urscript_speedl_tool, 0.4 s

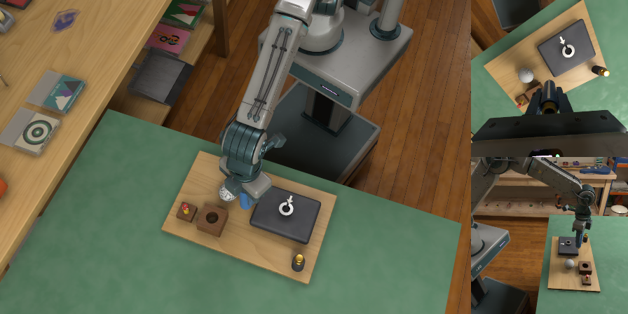R -10 1015 474, 0 100 0, 69 0 -72, 28. Camera 1172, -3 87 49, 100 3 0

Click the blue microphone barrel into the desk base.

speedl(in_tool([0.094, 0.080, 0.004, 0.00, 0.01, -0.66]), a=5)
rq_move(255)
